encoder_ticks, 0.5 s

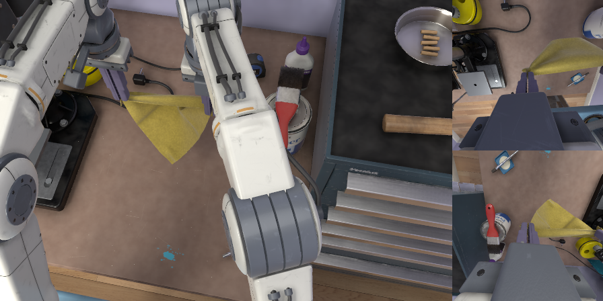R joints -25 25 69 0 86 -155, 700 13 252, 0 1 -100, 0 100 1, 3. L joints 0 17 81 0 82 0, 701 183 253, 0 0 -100, 0 -100 0, 3. Torso joints 556. Camera 294 -100 924, 44 10 -89, 19 -98 -1
1764,2332,2833,2053,3027,281,3,2047,2236,2975,2051,2980,2047,3,556

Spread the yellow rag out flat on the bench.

1765,2329,2835,2048,3028,280,6,2046,2236,2975,2047,2980,2048,4,556
